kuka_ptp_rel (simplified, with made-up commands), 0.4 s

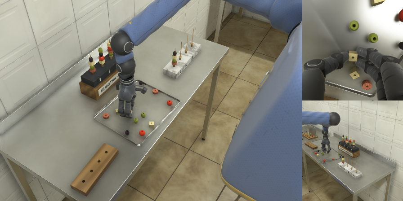R joints 85 27 -111 103 -69 -9 57, 689 -77 28, 0 0 -100, -31 95 0, 14, tips 0 -19 176, 15 18 178, -15 18 178. Torso joints 855. Base. Camera 46 667 1070, 41 -58 -71, -82 -58 0

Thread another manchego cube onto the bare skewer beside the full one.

PTP_REL {A1 0.95, A2 0.45, A3 0.64, A4 0.98, A5 -0.98, A6 0.72, A7 0.56}
GRIP(0.0)
